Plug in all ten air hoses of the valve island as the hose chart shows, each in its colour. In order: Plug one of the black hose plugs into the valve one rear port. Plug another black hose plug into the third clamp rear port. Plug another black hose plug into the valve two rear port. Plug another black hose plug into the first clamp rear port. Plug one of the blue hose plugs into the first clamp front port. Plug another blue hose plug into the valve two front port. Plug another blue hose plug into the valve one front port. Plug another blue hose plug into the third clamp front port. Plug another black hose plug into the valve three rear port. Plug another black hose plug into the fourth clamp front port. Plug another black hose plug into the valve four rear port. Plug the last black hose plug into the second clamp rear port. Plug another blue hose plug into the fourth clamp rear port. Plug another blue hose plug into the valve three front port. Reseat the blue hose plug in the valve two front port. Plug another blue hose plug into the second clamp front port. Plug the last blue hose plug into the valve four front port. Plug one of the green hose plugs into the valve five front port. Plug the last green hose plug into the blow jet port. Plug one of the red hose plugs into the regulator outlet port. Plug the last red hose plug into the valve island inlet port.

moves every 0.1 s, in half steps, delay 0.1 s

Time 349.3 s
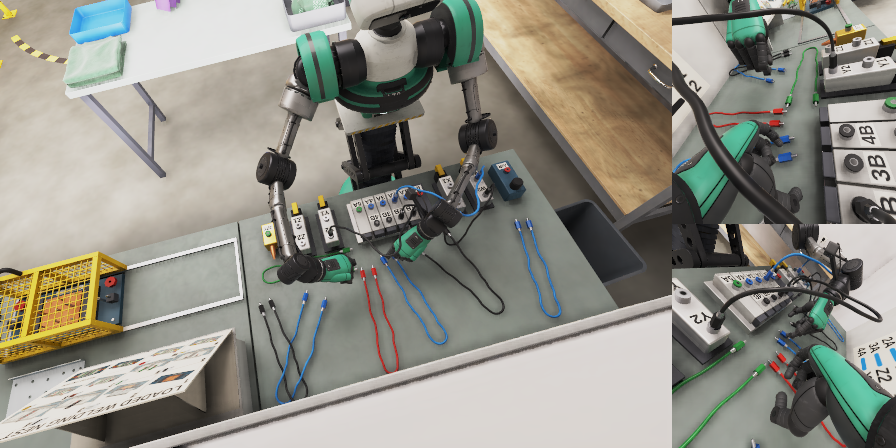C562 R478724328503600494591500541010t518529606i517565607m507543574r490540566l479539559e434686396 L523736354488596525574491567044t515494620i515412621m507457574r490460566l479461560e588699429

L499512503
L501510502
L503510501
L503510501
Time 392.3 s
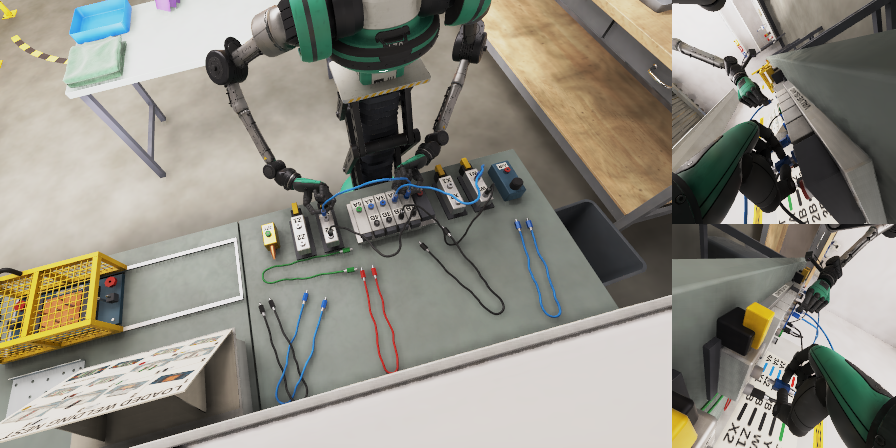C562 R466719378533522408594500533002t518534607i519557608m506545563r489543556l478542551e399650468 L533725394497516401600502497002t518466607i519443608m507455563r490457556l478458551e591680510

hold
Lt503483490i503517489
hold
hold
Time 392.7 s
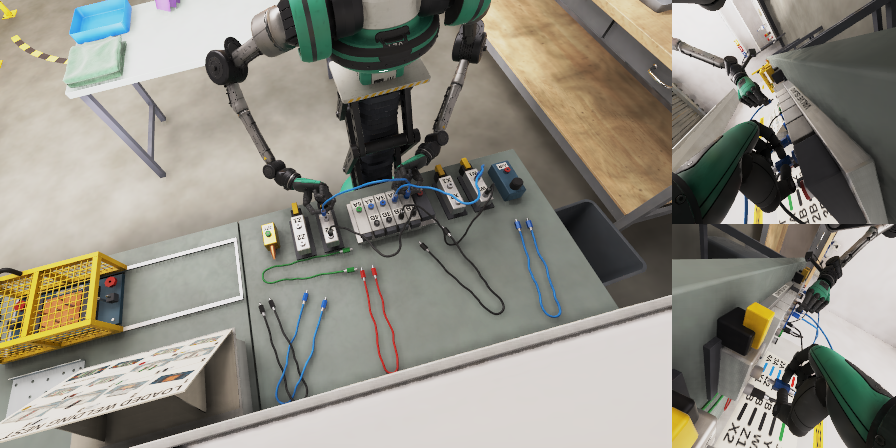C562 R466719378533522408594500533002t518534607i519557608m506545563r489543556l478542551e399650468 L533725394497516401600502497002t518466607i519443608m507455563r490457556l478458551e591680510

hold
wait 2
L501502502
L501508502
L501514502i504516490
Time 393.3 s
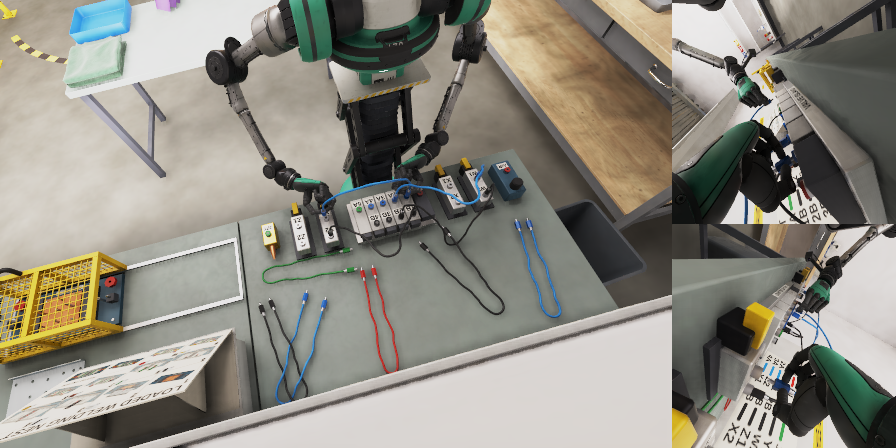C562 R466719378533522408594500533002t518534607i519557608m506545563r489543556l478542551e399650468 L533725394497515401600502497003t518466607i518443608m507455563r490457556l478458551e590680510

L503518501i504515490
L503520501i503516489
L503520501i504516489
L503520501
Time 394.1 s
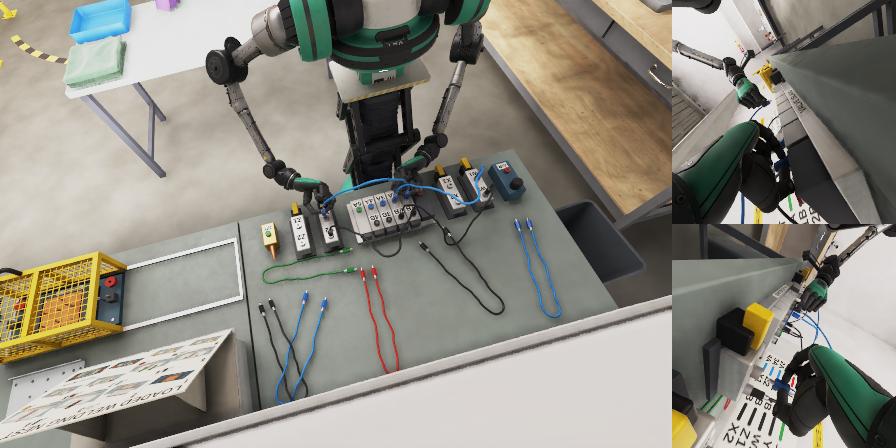C562 R466719378533522408594500533002t518534607i519557608m506545563r489543556l478542551e399650468 L533727394497515401600502497002t516466607i518443608m507455563r490457556l478458551e589681510

L506518501t504483489
hold
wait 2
L506514501
L506508501
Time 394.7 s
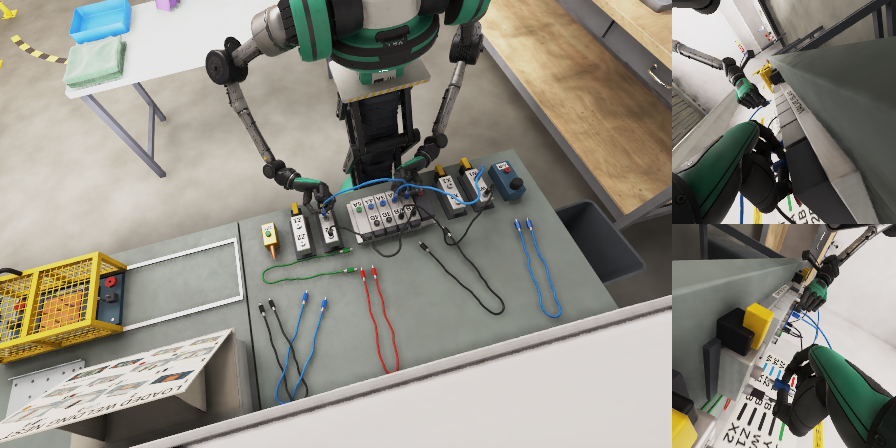C562 R466719378533522408594500533002t518534607i519557608m506545563r489543556l478542551e399650468 L533727394497515401600502497002t515466607i518442608m507455563r490457556l478458551e589681510

L506502501
L506498501
L506492501
L504488502
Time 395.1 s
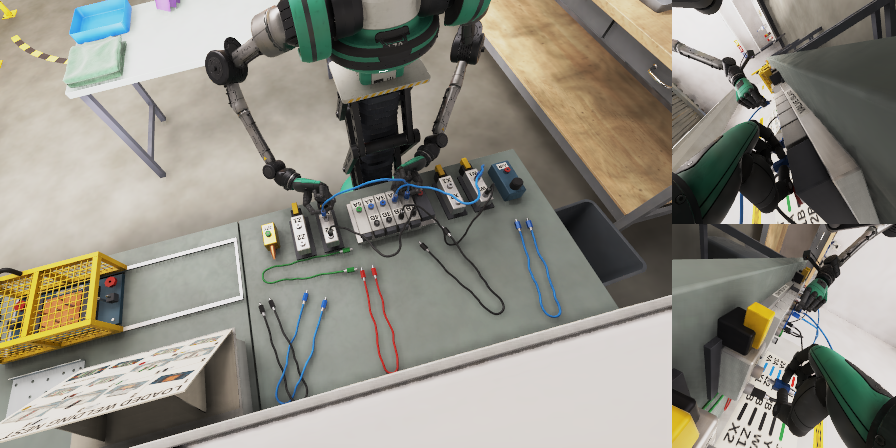C562 R466719378533522408594500533002t518534607i519557608m506545563r489543556l478542551e399650468 L533727394497516401600501497002t516466607i518442608m507455563r490457556l478458551e590681510

L503488501
L503492501
L503496501
L503498501
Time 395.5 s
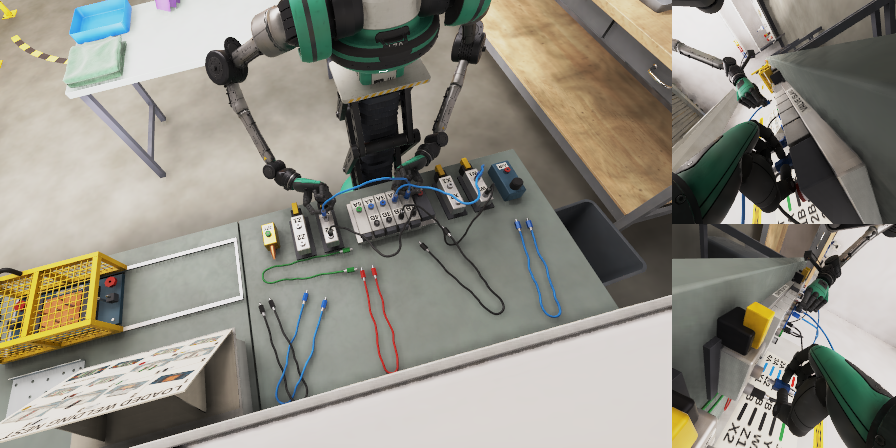C562 R466719378533522408594500533002t518534607i519557608m506545563r489543556l478542551e399650468 L533726394497516401600501497003t518466607i518443608m507455563r490457556l478458551e590681510

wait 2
L503500501t500488494i502511494
L503502501t500497499i501503499
Lt500501500i500499500
L501500502t500502500
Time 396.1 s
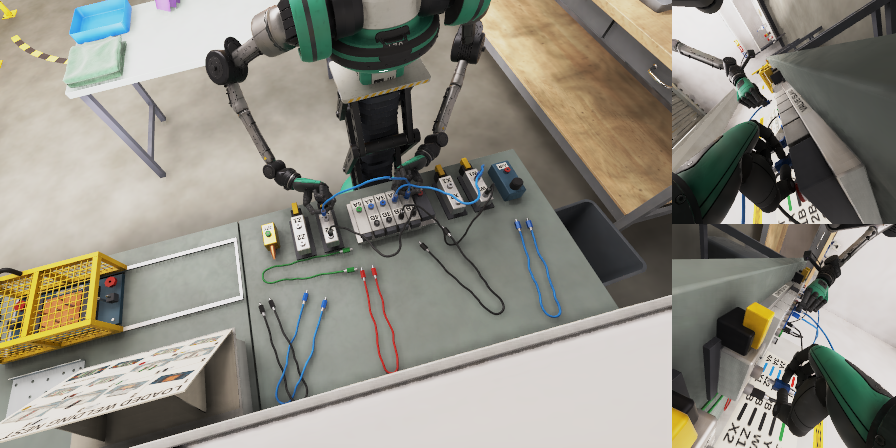C562 R466719378533522408594500533002t518534607i519557608m506545563r489543556l478542551e399650468 L533726395497515401600502497003t518466607i518442608m507455563r490457556l478458551e590681510

L502498510t501503500i500498500
Rt501507497i501491494 L500492522t500503500i499498499
L502488528t500506501i499493499m500501503r500501502l500501501
L502482528t499503500i499494500m500501506r500502506l501502505
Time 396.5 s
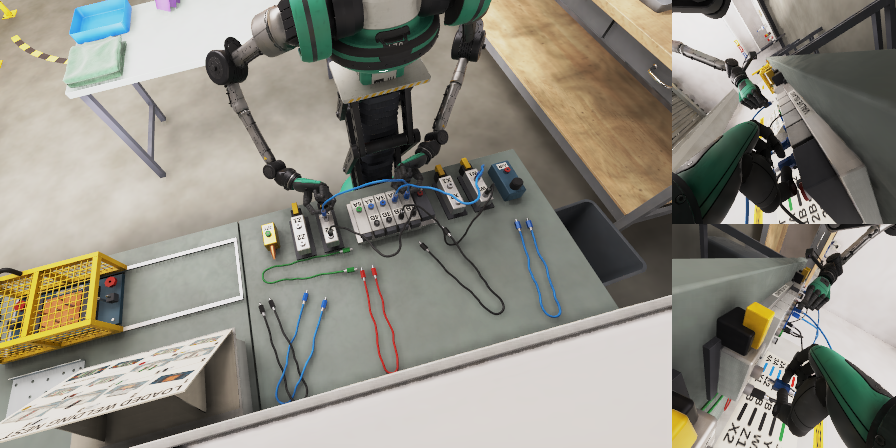C562 R466719378533522408594500533002t518534607i518557608m506545563r489543556l478542551e399650468 L533725398497516401600502497008t518470607i518438608m507456563r490457556l477458551e591679513

L502478523r500501504l501501503
L501476519i500499500m500500506r500502506l501501504
L500474514m500500506r500501505l500500503
L501474512
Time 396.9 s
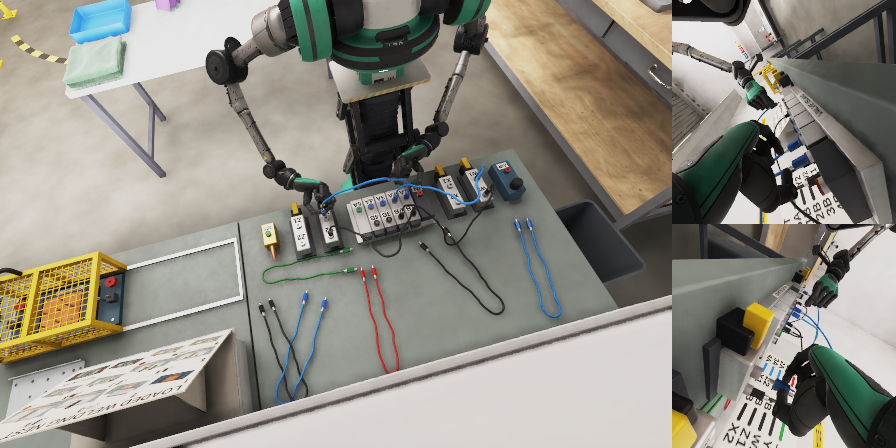C562 R466719378533522408594500533002t518534607i518557608m506545563r489543556l478542551e399650468 L534720402497516401600502497012t517472607i517434608m507457571r490459563l478460556e593676517

L500482507
L499492503r500500501l500500501
hold
hold
Ll501500501
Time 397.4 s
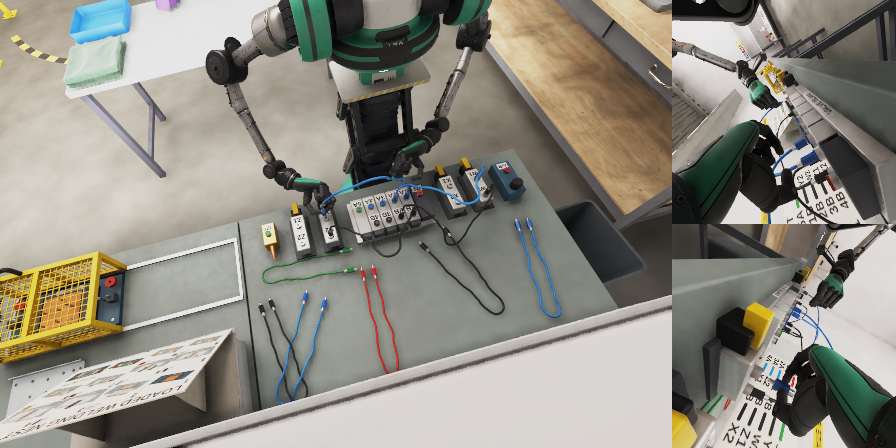C562 R466719378533522408594500533002t518534607i518557608m506545563r489543556l478542551e399650468 L534718403497516401600501497012t517472607i517434608m507457574r490459565l478460558e594675518

R500502500
R502506499502500499500 Ll501501501
R503510498
R503512498504500499500
R502510499 Ll500501501
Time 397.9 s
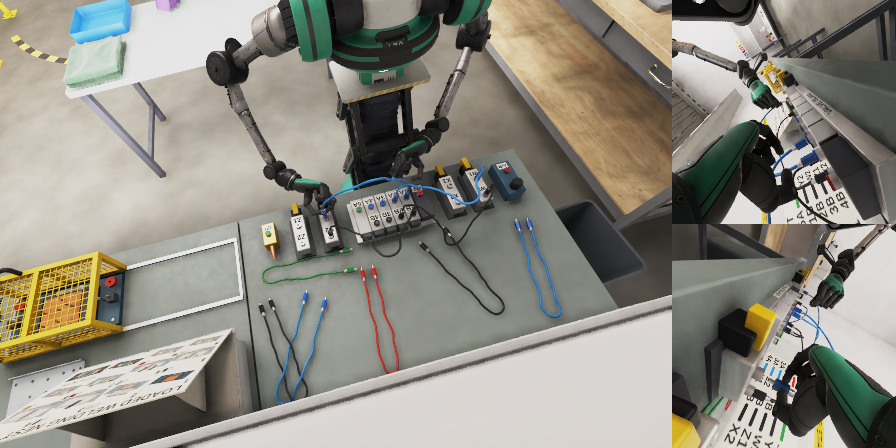C562 R467721377533523408594499533002t518534607i518557608m506545563r489543556l478542551e400652468 L534718403497516401600502497012t517472607i517434608m507457574r490460566l479460559e594675518

hold
hold
hold
hold
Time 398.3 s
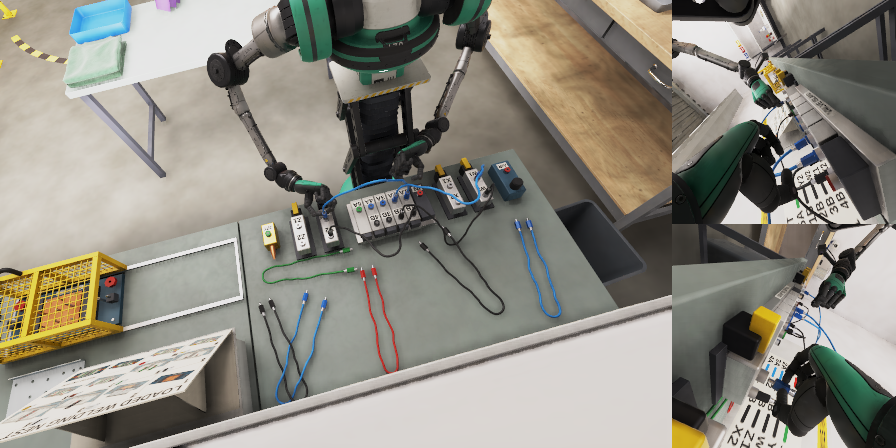C562 R467722377533524409594499533002t518534607i518557608m506545563r489543556l478542551e400652467 L534718403497516401600502497012t517472607i517434608m507457574r490460566l479461560e594675518

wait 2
R501500502
R502502503
R501506502
R500508500
R500508500
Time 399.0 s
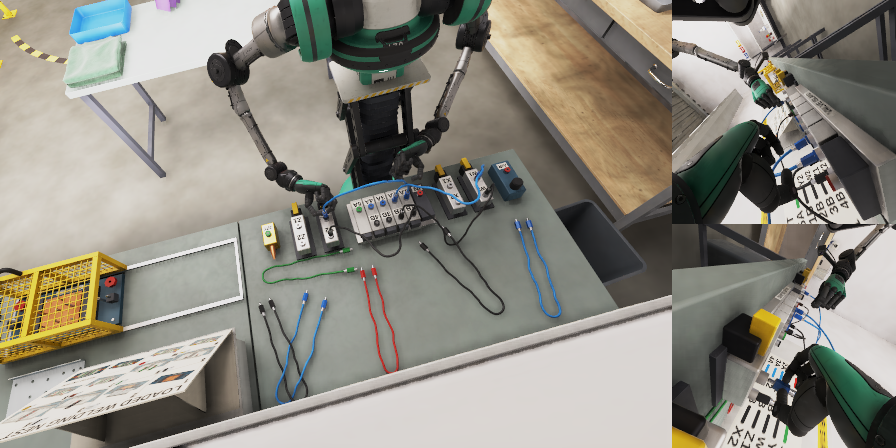C562 R467722378533524409594499533002t518534607i518557608m506545563r489543556l478542551e400653467 L534718403497516401600502497012t517472607i517434608m507457574r490460566l479461560e594675518

R500508500
R500508500t501509496
R500508500t501511495i502490494
Rt502513493i503488492
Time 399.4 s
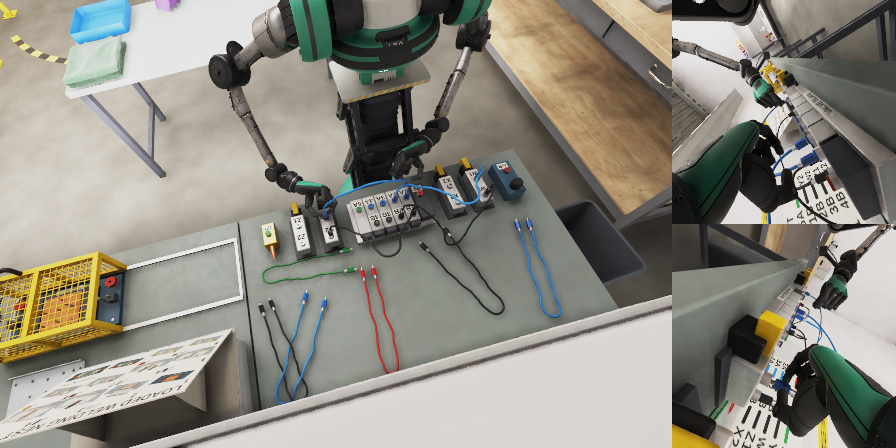C562 R467723377533524409594499533002t518534607i518557608m506545563r489543556l478542551e401653467 L534718403497516401600502497012t517472607i517434608m507457574r490460566l479461560e594675518

Rt503514492i503487491
Rt503516491i503485490
Rt503518490i504484489
hold
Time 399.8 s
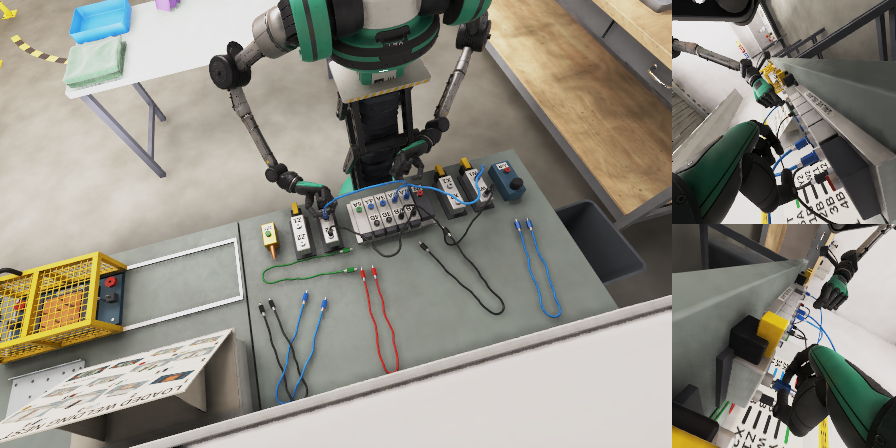C562 R467724377533524409594499533002t518534607i519557608m506545563r489543556l478542551e401653467 L534718403497516401600502497012t517472607i517434608m507457574r490460566l479461560e594675518

hold
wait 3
R498506501
R498512501
R498514501
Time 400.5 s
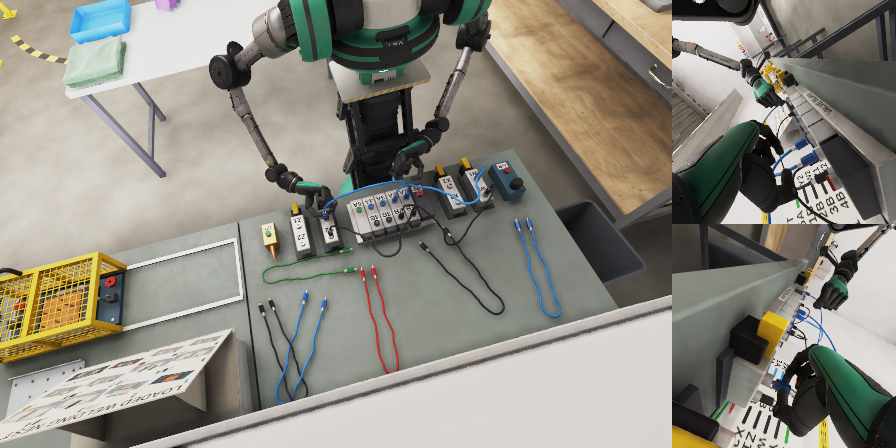C562 R467724377533524409594499534002t517534607i518557608m506545563r489543556l478542551e401654467 L534718403497516401600502497012t517472607i517434608m507457574r490460566l479461560e594675518

R498516501
R498516501
hold
R497514499
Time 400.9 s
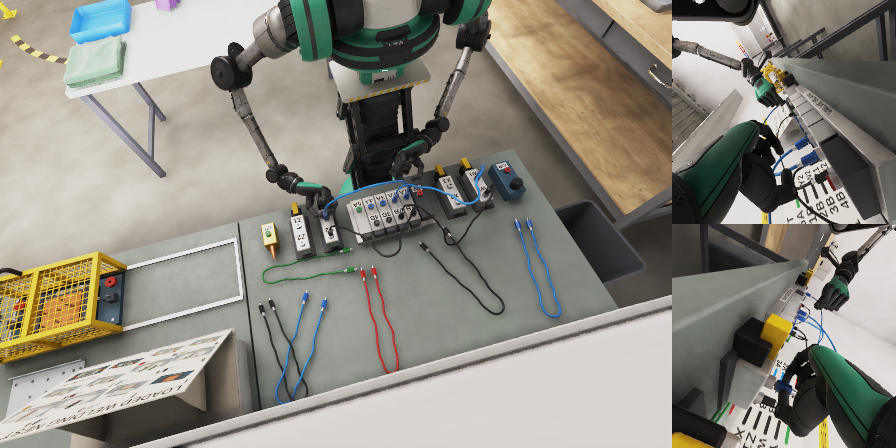C562 R467725378533524409594499534002t515534607i518557608m506545563r489543556l478542551e402655467 L534718403497516401600502497012t517472607i517434608m507457574r490460566l479461560e594675518

R497514499
R497514499
R497516499
R497516499
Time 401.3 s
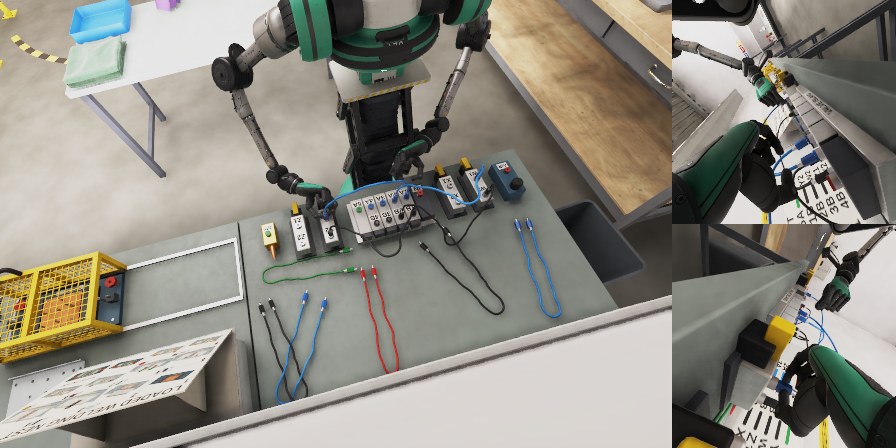C562 R467726378533523409594498534002t515534607i518557608m506545563r489543556l478542551e402655467 L534718403497515401600502497012t517472607i517434608m507457574r490460566l479461560e594675518

hold
hold
hold
hold
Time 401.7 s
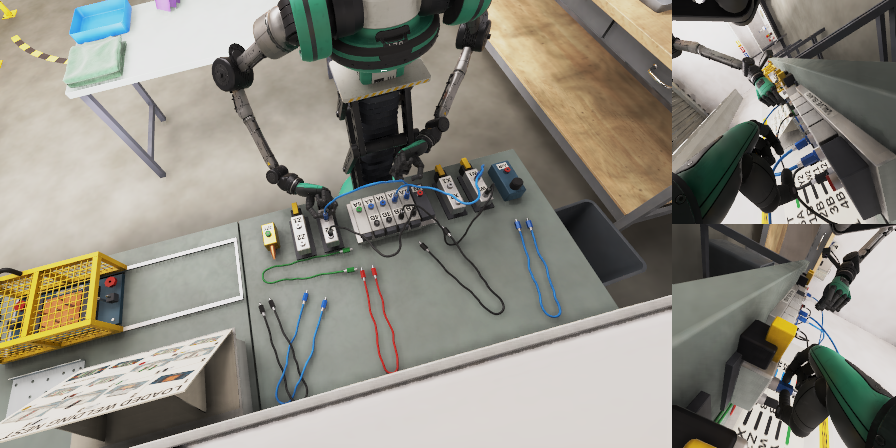C562 R467726378533523409594498534002t514534607i518557608m506545563r489543556l478542551e402655467 L534718403497515401600502497012t517472607i517434608m507457574r490460566l479461560e594675518

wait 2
R497508499
R497502499
R499496498
R499492498
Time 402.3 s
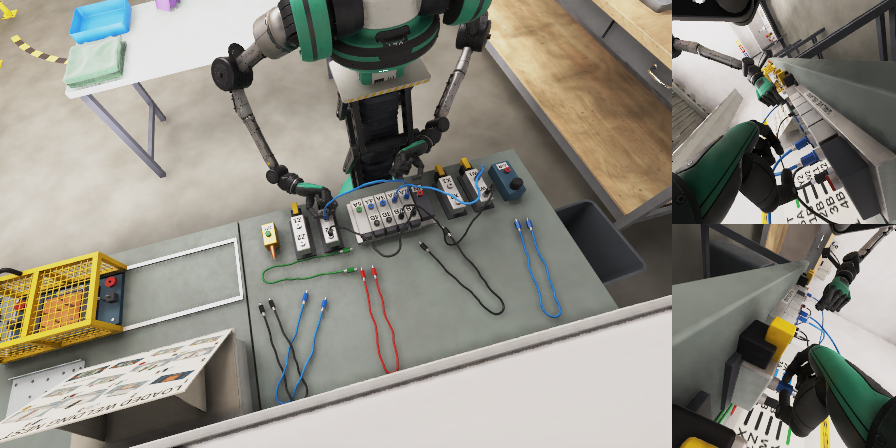C562 R467726378533524409594499533002t515534607i518557608m506545563r489543556l478542551e402655467 L534718403497516401600502497012t517472607i517434608m507457574r490460566l479461560e594675518

R500488500
R500486500t503516491i503485491
Rt502518489i503484490
R500496500
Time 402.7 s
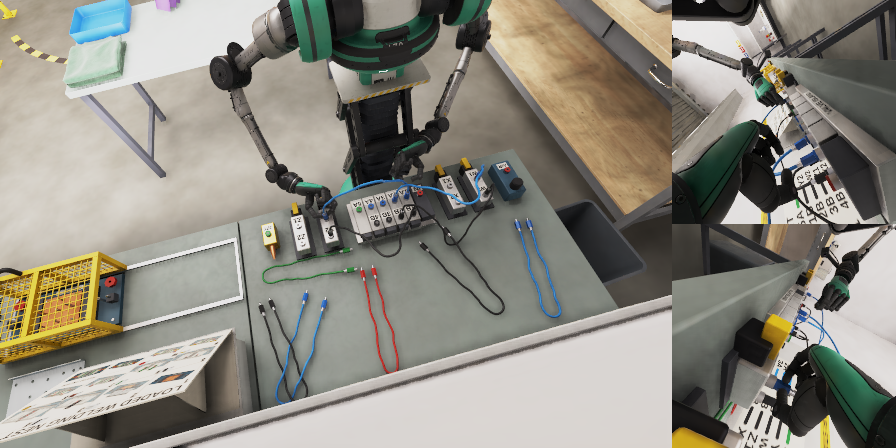C562 R467725378533524409594499533002t518534607i519557608m506545563r489543556l478542551e401654467 L534718403497516401600501497012t517472607i517434608m507457574r490460566l479461560e594675518

Ri503484489
Rt500517489
hold
hold
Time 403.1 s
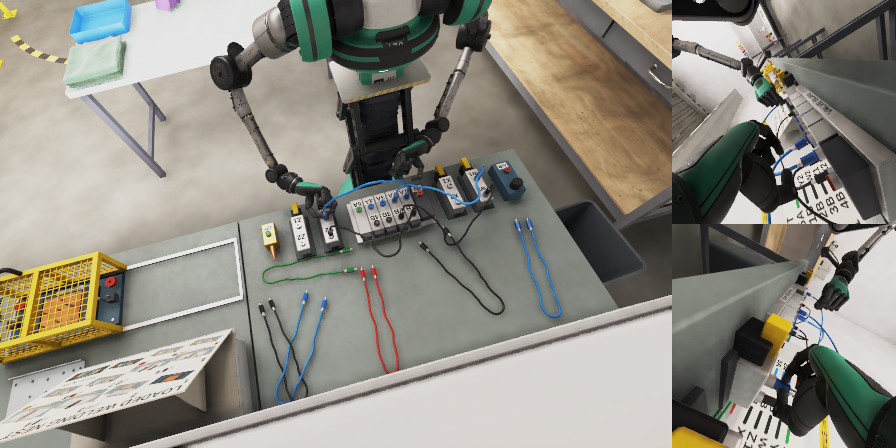C562 R467725378533524409594499533002t518534607i518557608m506545563r489543556l478542551e401654467 L534718403497516401600501497012t517472607i517434608m507457574r490460566l479461560e594675518

hold
R501500502t500509495i502491495
Rt501500500i500499500
Rt500499500i500501500
Rt500498500i499502500
